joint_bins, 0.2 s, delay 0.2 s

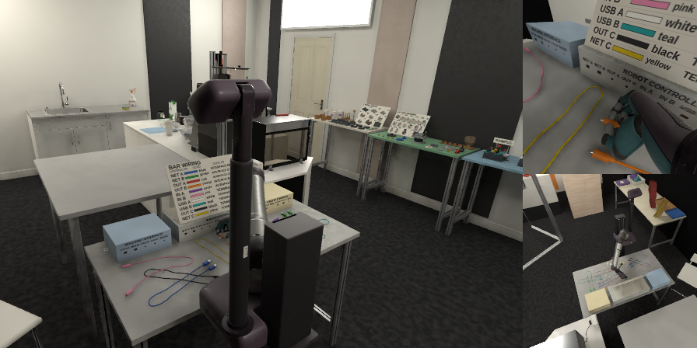R joints 33 67 -5 67 -118 -60 97, 602 -199 17, -13 45 -88, 96 29 0, 1, tips 18 35 106, 18 56 108, 7 44 63, -10 41 57, -22 42 51. Torso joints 704. Base. Camera -643 564 901, 73 -59 -34, -61 -79 4

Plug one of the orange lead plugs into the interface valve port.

128 128 128 128 128 128 128 0 128 128 128 128 128 128 128 128 128 128 128 128 128 128 128 128 128 128 128
